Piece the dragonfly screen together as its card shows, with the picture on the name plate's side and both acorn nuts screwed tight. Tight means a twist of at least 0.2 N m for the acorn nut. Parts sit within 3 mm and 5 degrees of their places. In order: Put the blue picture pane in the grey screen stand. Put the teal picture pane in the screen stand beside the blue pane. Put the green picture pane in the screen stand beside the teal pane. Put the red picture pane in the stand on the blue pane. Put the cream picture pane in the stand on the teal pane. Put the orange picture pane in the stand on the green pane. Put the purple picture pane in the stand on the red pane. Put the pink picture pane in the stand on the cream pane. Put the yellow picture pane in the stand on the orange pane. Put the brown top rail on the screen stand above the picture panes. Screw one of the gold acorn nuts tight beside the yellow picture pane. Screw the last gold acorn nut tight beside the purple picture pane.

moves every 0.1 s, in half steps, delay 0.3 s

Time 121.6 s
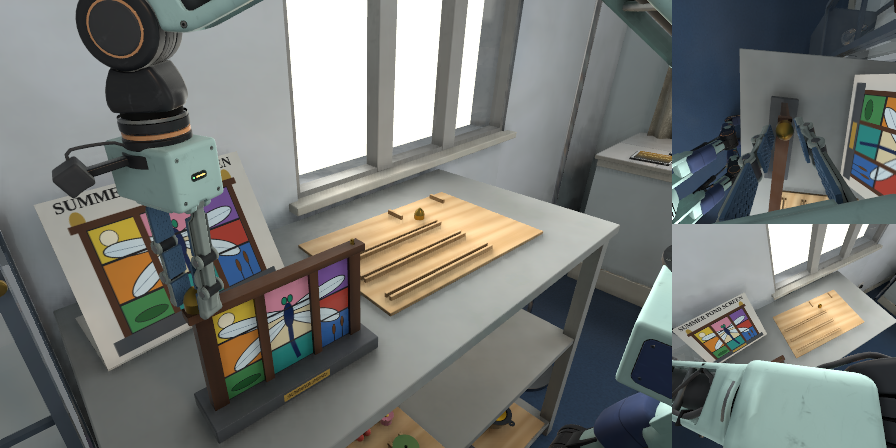C527 R458570350500600500409500541035e541475350

R500502500498382499500
R502500501500380500500
R502498501500380500500
R500500500498380499500
R500502500498382499500e496512532
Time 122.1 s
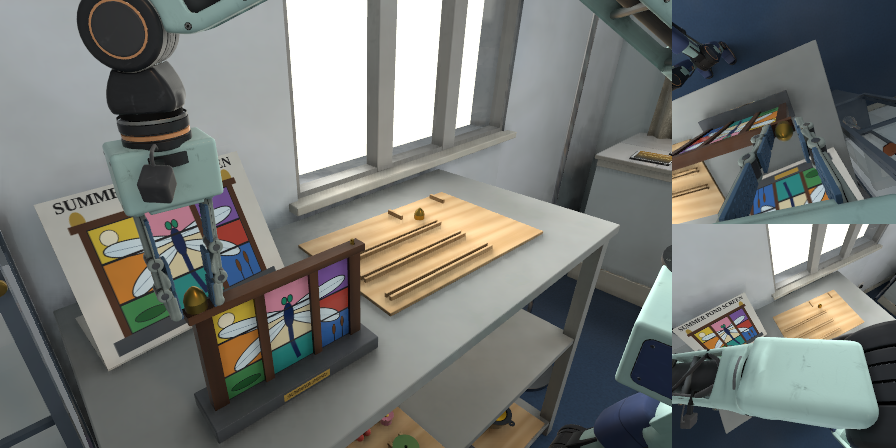C527 R458570350500600500423500436035e541476357

R500502500500382500500
R500500500500380500500
R500500500500380500500
R500500500500380500500
R500500500498382499500
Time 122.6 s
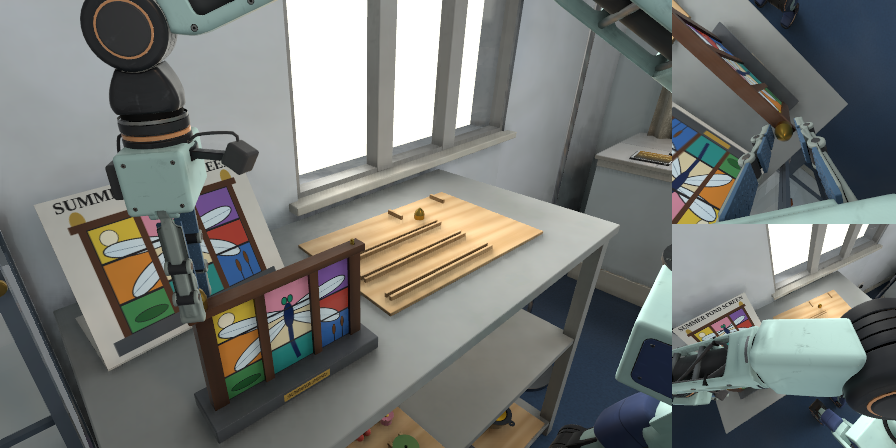C527 R458570350500600500524500403035e541478365

R500500500498382499500
R500502500500382500500e496518528
R500500500500382500500
R500500500500380500500
R500500500500382500500
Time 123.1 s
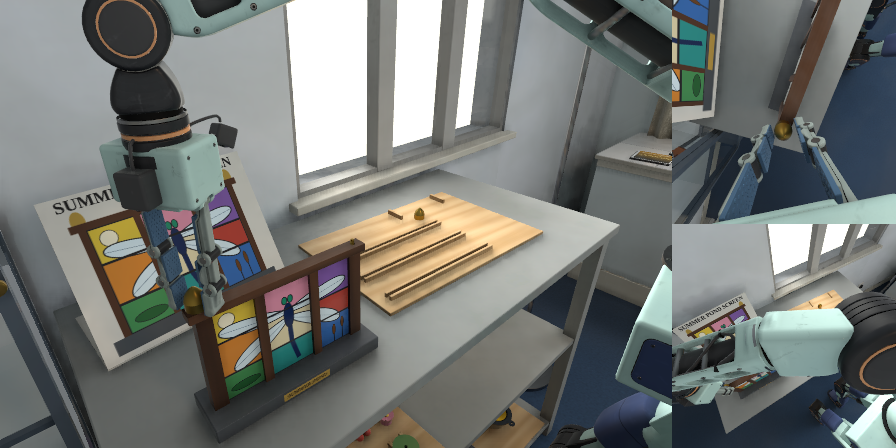C527 R458570350500600500598500480035e540481371

R500500500500388500500
R500500500498418499500
R500500500498456499485
R498500499500492500500
R500500500502526501500
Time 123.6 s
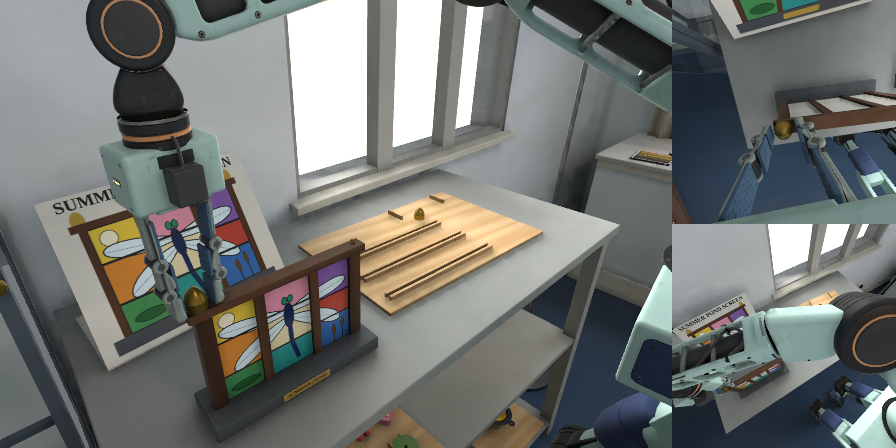C527 R458570350500600501564500576035e540485377

R500500500500568500500
R500500500500602500500e503488487
R500500500500616500494
R502500501502618501500
R502500501503618500500
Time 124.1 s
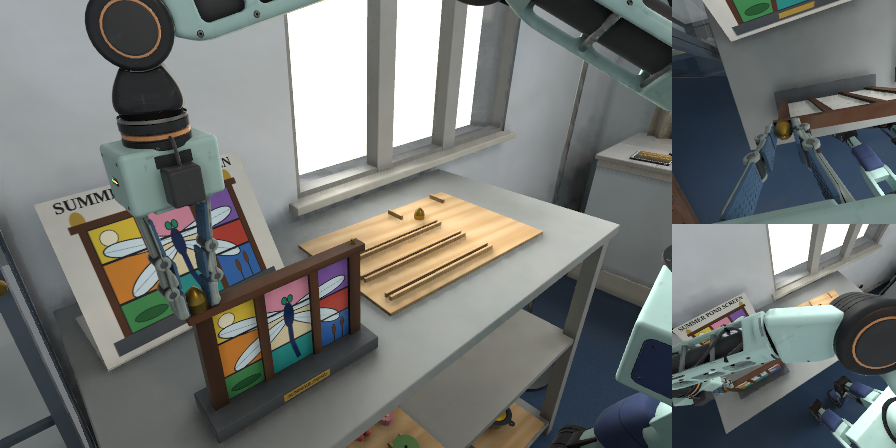C527 R458570350500600500581500559025e540485377

R502500501501618498500
R502500501501618498500
R503500500501620498500
R504500501501618498500e502490481
R504500501500618500500
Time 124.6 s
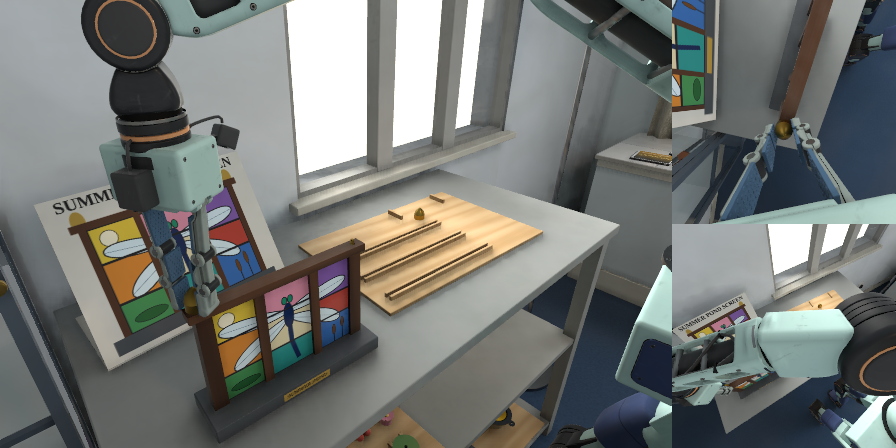C527 R457570350500600500589500454025e540481371

R504500501501618498500
R506500499501620498500
R504500498501618498500
R504500498501620498500
R504500498501618498500
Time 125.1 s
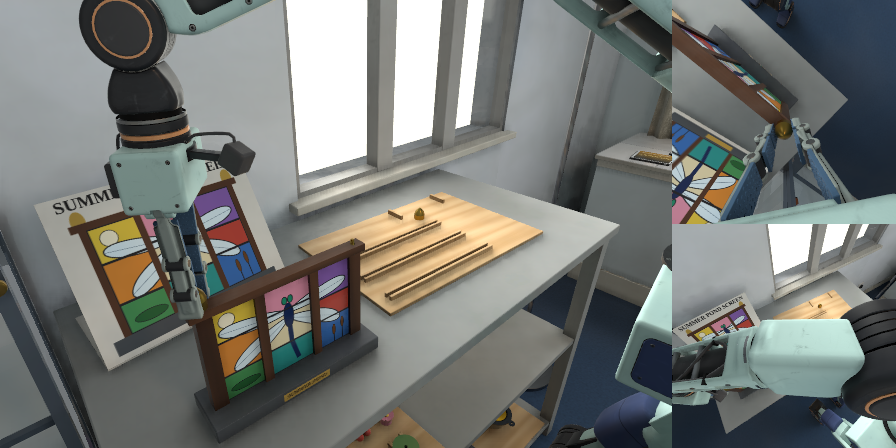C527 R457570350500600499497499400025e541478364

R504500498501618498500
R504500498501618498500
R504500498501618498500e501496476
R502500497501620498500
R502500497501618498500
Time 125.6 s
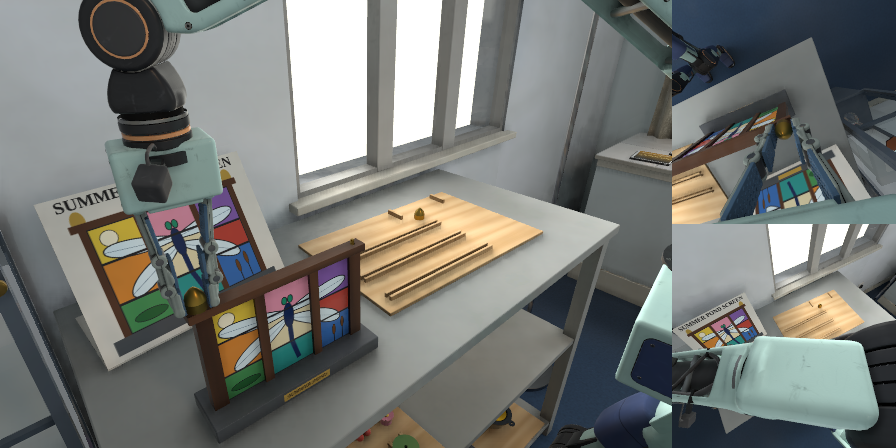C527 R457571350500600499409499458025e541476357

R502500497503618500500
R502500497502618501500
R501500498502618501500
R501498498500610500500
R501498498500570500500
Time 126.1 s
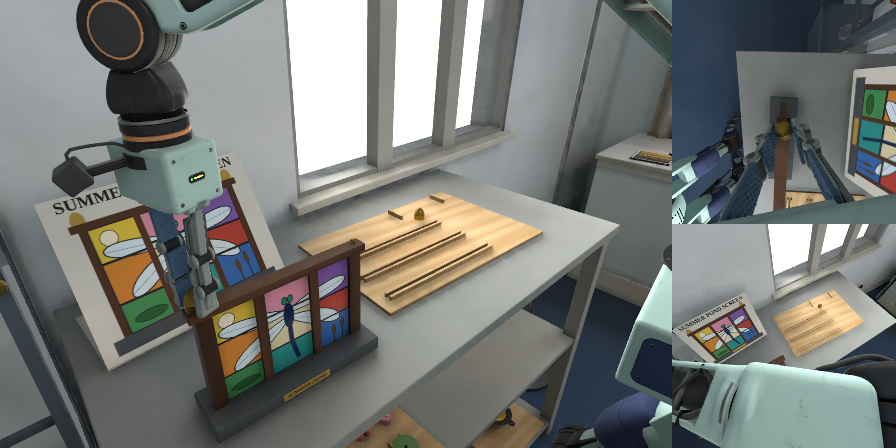C527 R458571350500600500424500565025e541475350

R501498498500524500500
hold
hold
R501498498500454500514
R501498498500408500509e499500527
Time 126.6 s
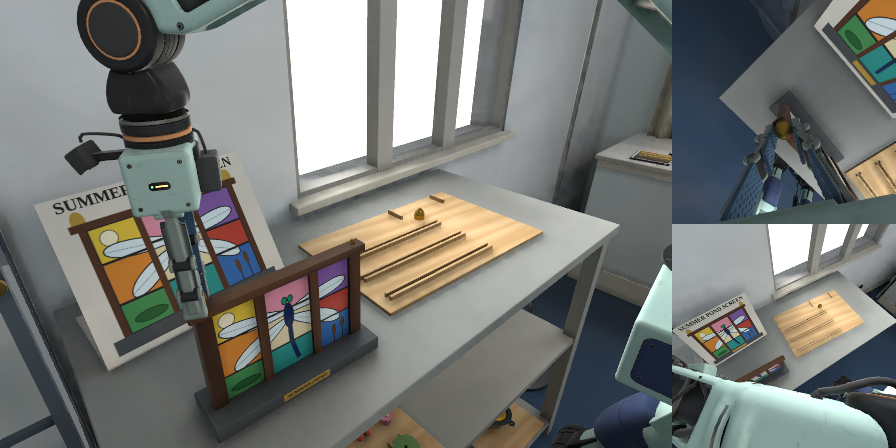C527 R458571350500600500477500597025e541475344

R500500500500390500500
R499502502500390500500
R500500500500390500500
R500500500498392499500
R499500502498390499505
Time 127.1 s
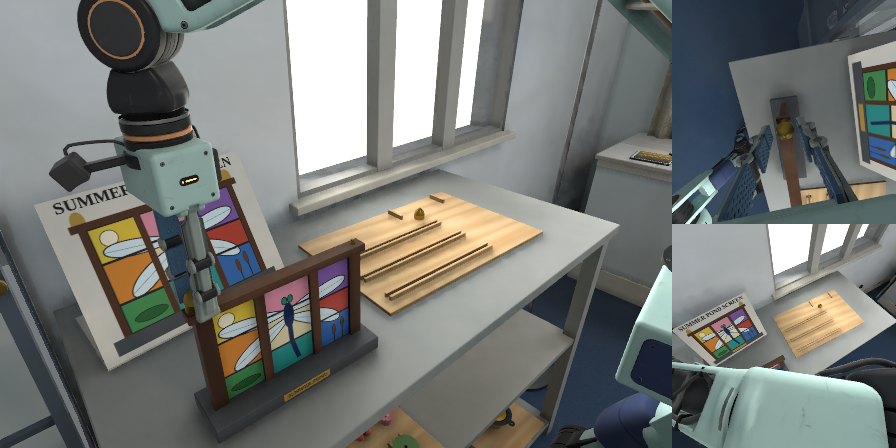C527 R458571350499600500422500563039e542474349

R499502502500388500500
R500502500500388500500
R500500500500390500500
R500500500498390499500
R500500500498392499500
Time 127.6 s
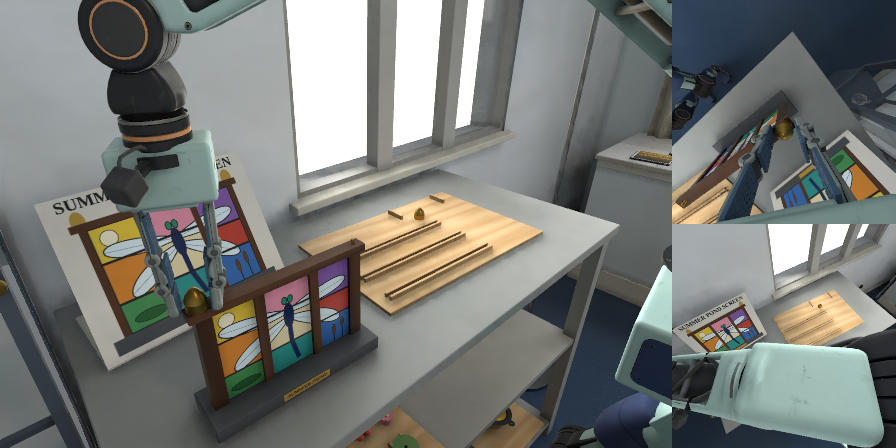C527 R458571350500600500406500465034e541475355

R500500500500390500500e498508529
R500500500500390500500
R500500500500388500500
R500500500500388500500
R502500501498390499500
